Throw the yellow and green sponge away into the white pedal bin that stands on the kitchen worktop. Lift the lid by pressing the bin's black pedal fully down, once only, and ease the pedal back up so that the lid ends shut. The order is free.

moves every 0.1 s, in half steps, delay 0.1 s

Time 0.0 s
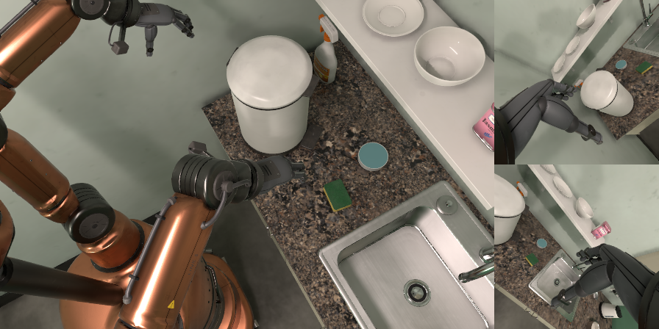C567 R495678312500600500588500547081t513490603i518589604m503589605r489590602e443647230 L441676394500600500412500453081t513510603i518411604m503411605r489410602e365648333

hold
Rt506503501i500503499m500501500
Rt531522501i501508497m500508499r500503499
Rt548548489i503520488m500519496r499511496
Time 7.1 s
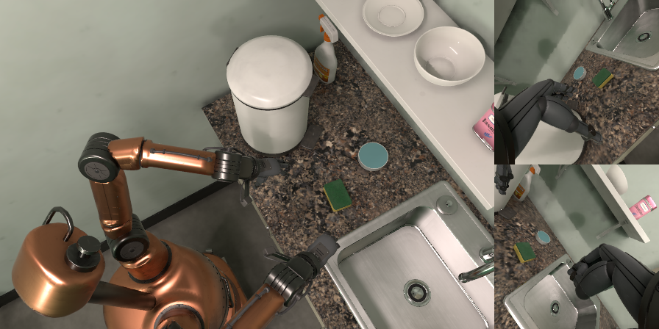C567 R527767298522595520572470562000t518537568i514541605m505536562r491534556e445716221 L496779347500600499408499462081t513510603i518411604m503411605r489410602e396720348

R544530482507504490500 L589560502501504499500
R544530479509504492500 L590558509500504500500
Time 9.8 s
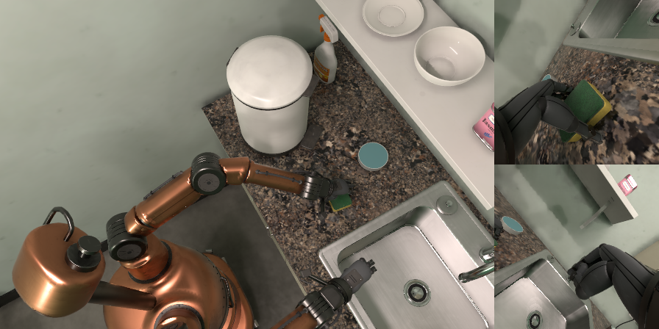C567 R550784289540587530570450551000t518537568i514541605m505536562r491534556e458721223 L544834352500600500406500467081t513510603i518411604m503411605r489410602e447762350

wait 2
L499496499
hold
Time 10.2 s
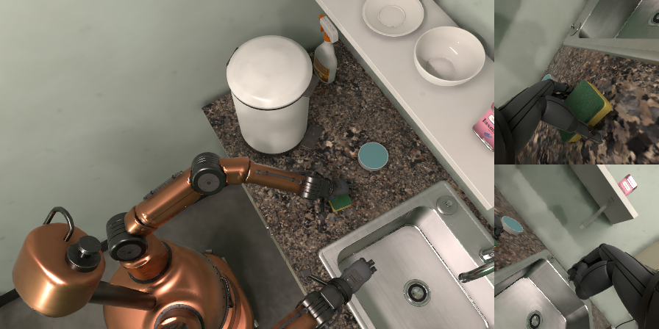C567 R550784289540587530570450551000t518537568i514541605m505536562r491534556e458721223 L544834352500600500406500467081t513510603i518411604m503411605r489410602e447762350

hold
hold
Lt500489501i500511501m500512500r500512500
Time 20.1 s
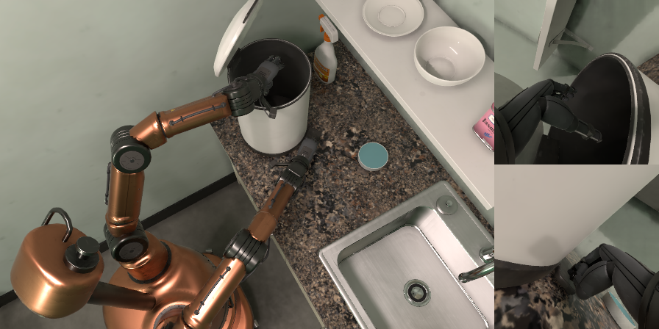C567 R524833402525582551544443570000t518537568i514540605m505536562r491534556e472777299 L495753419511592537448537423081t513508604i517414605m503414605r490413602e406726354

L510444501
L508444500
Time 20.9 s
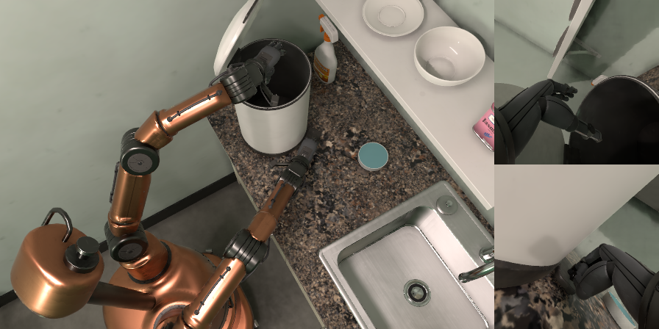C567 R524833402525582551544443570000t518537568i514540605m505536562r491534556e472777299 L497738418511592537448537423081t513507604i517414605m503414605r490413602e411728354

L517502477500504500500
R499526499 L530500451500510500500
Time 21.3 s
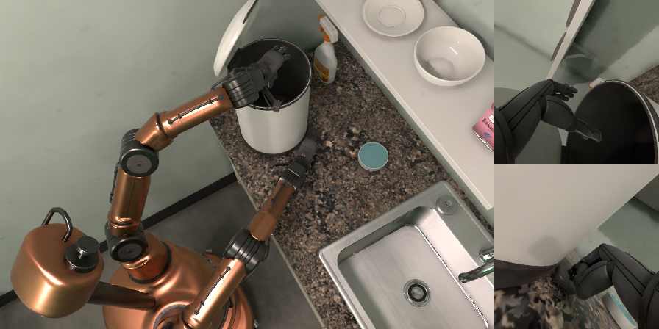C567 R524834402525582551544443570000t518537568i514541605m505536562r491534556e472777299 L501738411513592537444538426081t513507604i517414605m503414605r490413602e411726351

R501502499 L547500414500520500500
R500498497 L546498410500520500500
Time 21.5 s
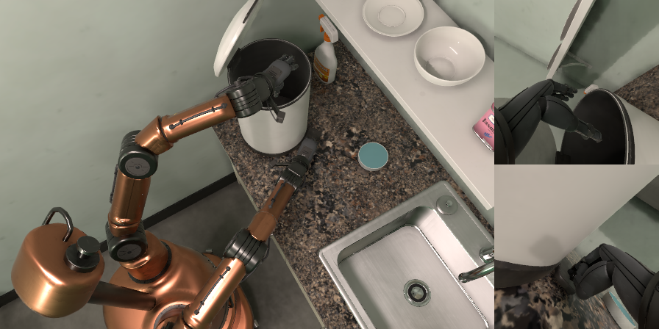C567 R524833402524583550544444570000t518537568i515540604m505536562r491534556e472776299 L506738402515592536439538430081t513507604i517414605m503414605r490413602e411726349

R499496499i500498499 L546496410500520500500
R499494499i500498499 L546496410500518500500
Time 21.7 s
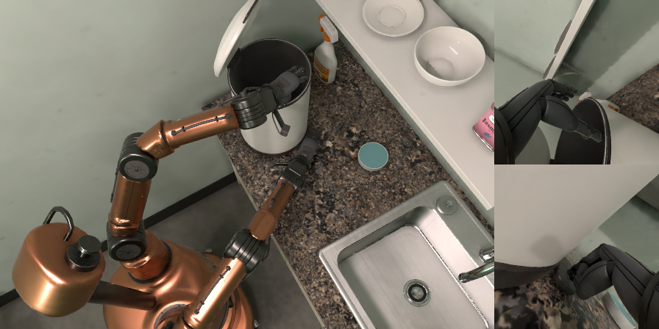C567 R524833402524583550544445571000t518537568i515538604m505536562r491534556e472776298 L511737392518592535434538435081t513507604i517414605m503414605r490413602e413725346

R500492500 L546494415500514500500e528506483
R500490500 L543492421499508499500
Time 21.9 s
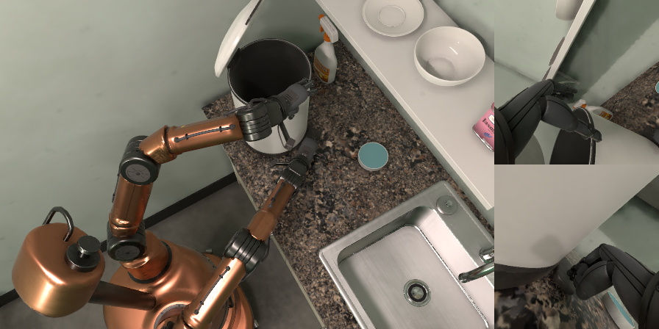C567 R524832402524583550544445571000t518537568i515537604m505536562r491534556e472775298 L516737382520592534430538439081t513507604i517414605m503414605r490413602e416725344

R500490500 L534490435500504500500
R499490499 L527486448500502500500
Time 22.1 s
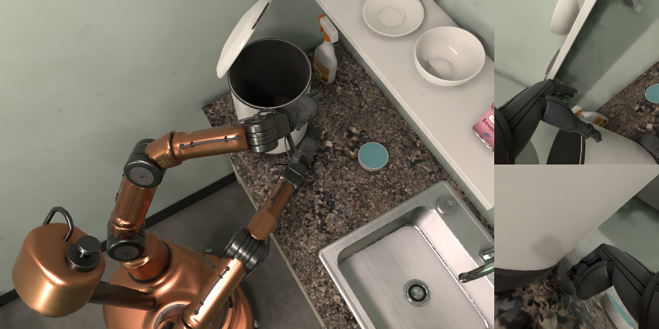C567 R524831402524583550544445571000t518537568i515537603m505536562r491534556e472774298 L521736374521592533429538441081t513507604i517414605m503414605r490413602e420726342

R499490499 L516490470
R499490501i500501500
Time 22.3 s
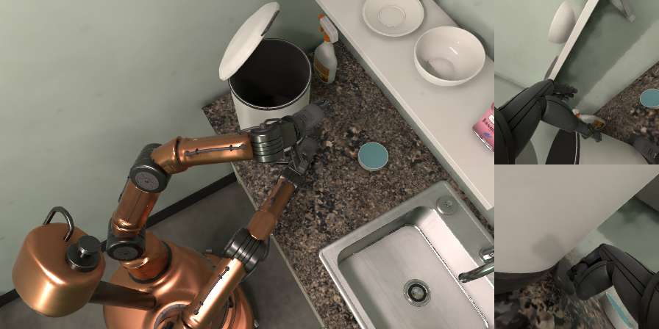C567 R524830401524583550544445571000t518537568i515537603m505536562r491534556e472774298 L524735369522592533428538441081t513507604i517414605m503414605r490413602e422727340

R499490501
R499490501i499502500
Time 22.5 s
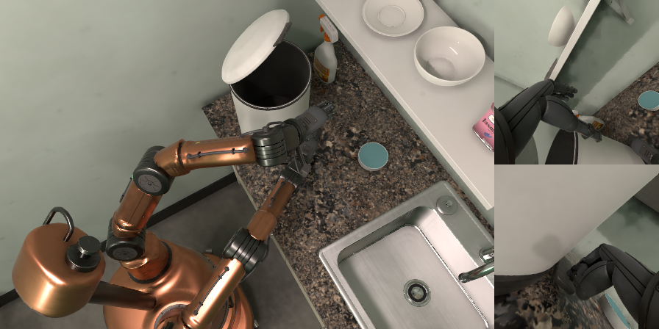C567 R524829402524583550544445571000t518537568i515537603m505536562r491534556e471773298 L524735369521592533428538441081t513507604i517414605m503414605r490413602e422727340

R500490500i499503500
R500490500i499504501
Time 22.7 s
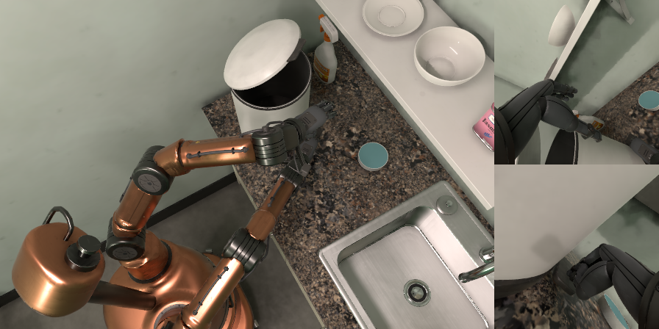C567 R524828402524583550544445571000t518537568i515537604m505536562r491534556e471772298 L524735369522592533428538441081t513507604i517414605m503414605r490413602e422727340

R499490499i499504501
R499488499i499505501
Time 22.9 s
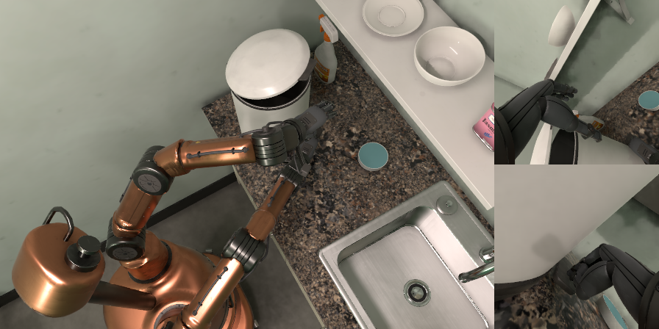C567 R524827402524583550544445571000t518537568i515538604m505536562r491534556e471771298 L524735369522592533428538441081t513507604i517414605m503414605r490413602e422727340

R501476496i499506501
R502462487i499506501
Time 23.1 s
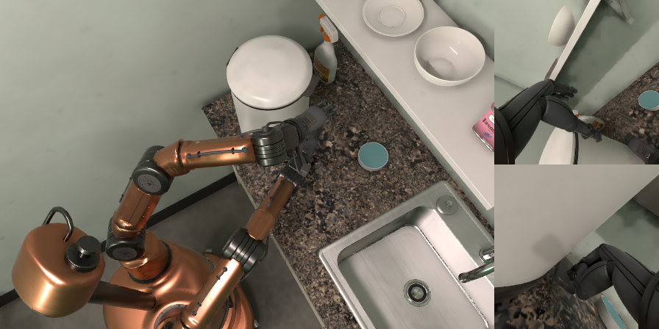C567 R524825401524583550544445571000t518537568i515539604m505536562r491534556e471770297 L524735369522592533428538441081t513507604i517414605m503414605r490413602e422727340

R499454467494502503500i499503501
R496450445487504507500i500501500
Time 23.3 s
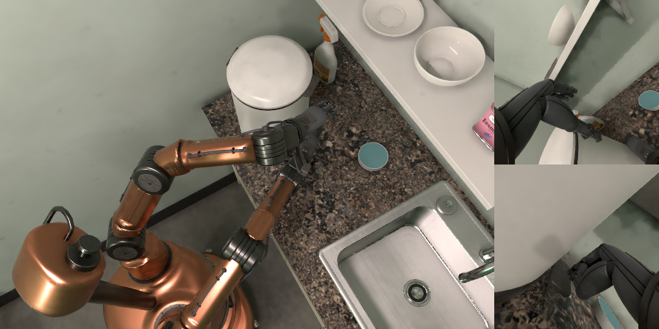C567 R524821400524584549545445571000t518537568i514541605m505536562r491534556e470764295 L524735369522592533428538441081t513507604i517414605m503414605r490413602e422727340

R493452431483504511500i500499500
R493458425482506513500
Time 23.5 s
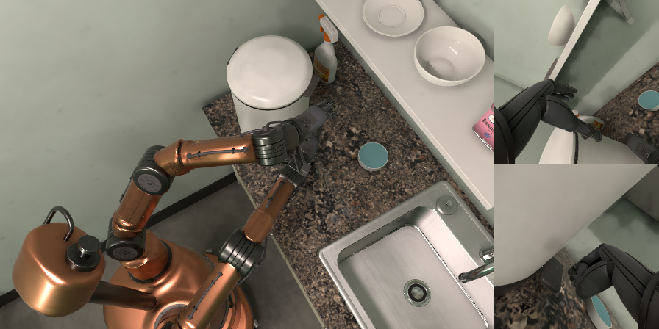C567 R523816393522587544547451573000t518537568i514541605m505536562r491534556e469754291 L524735369522592533428538441081t513507604i517414605m503414605r490413602e422727340

R496466431483506511500
R496472445486504508500
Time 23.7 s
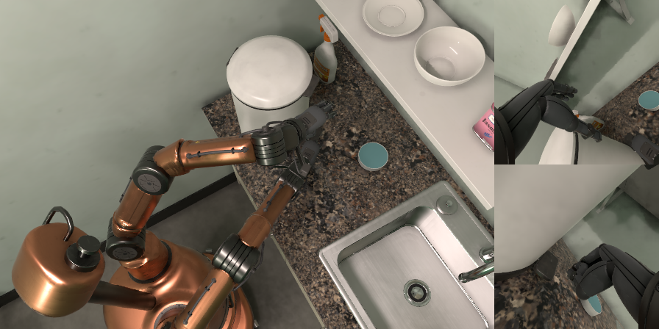C567 R523812384519591538551458575000t518537568i514541605m505536562r491534556e467747286 L524735369522592533428538441081t513507604i517414605m503414605r490413602e422727340

R496484467
hold
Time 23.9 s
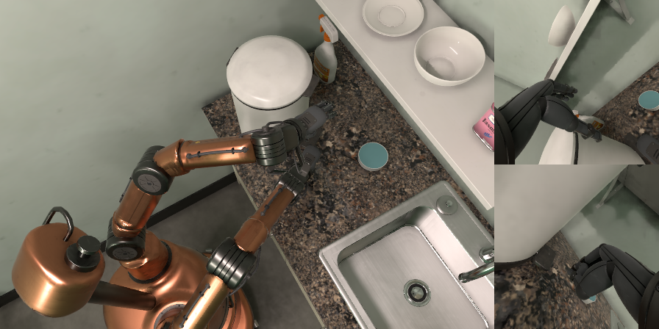C567 R522809379517593534553462576000t518537568i514540605m505536562r491534556e466743284 L524735369522592533428538441081t513507604i517414605m503414605r490413602e422727340

R500498500
hold
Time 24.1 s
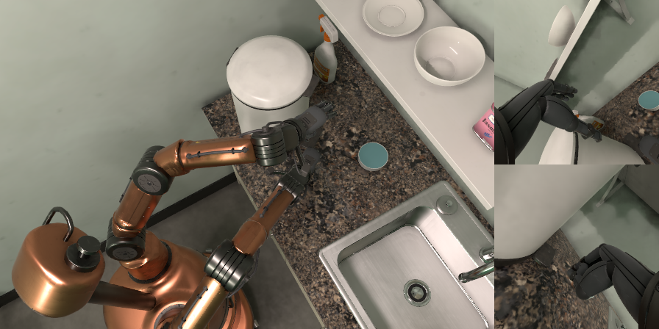C567 R522809378517593534553463576000t518537568i514540605m505536562r491534556e466743284 L524735369522592533428538441081t513507604i517414605m503414605r490413602e422727340

hold
hold
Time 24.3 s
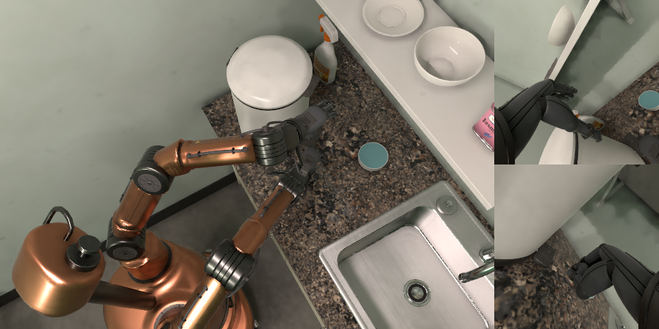C567 R522809378517593533553463576000t518537568i514540605m505536562r491534556e466743284 L524735369522592533428538441081t513507604i517414605m503414605r490413602e422727340

L497498497
R500500500 L496498496
hold
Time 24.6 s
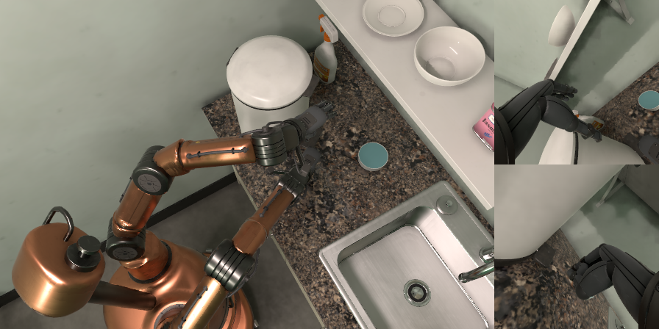C567 R522809379517593533553463576000t518537568i514540605m505536562r491534556e466743284 L524735369522592533428538441081t513507604i517414605m503414605r490413602e422727340

L499498499
hold
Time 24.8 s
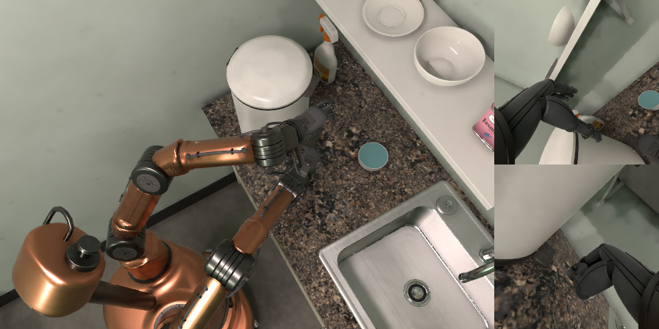C567 R522809378517593533553463576000t518537568i514540605m505536562r491534556e466743284 L523734368522592533428538441081t513507604i517414605m503414605r490413602e422727340

hold
hold
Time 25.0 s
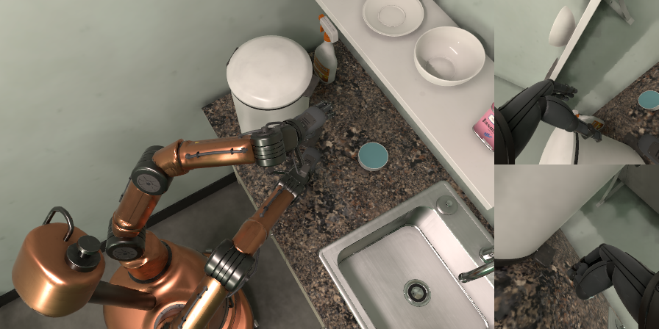C567 R522809379517593533553463576000t518537568i514540605m505536562r491534556e466743284 L523734369522592533428538441081t513507604i517414605m503414605r490413602e422727340

hold
hold
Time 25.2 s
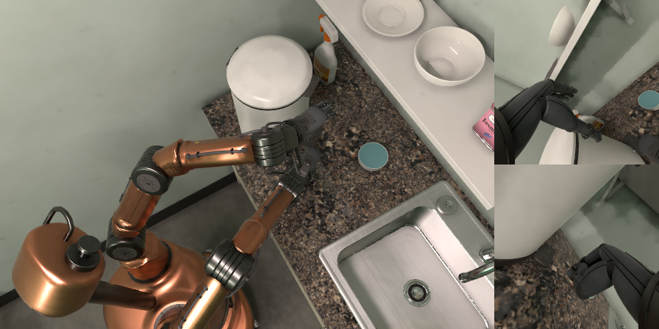C567 R522809379517593533553463576000t518537568i514540605m505536562r491534556e466743284 L523734368522592533428538441081t513507604i517414605m503414605r490413602e422727340

hold
hold
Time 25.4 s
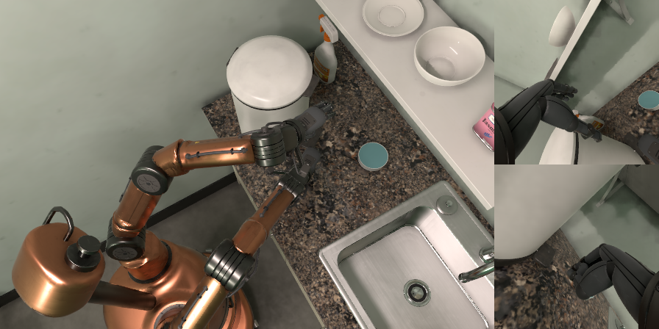C567 R522809379517593533553463576000t518537568i514540605m505536562r491534556e466743284 L523734369522592533428538441081t513507604i517414605m503414605r490413602e422727340

done
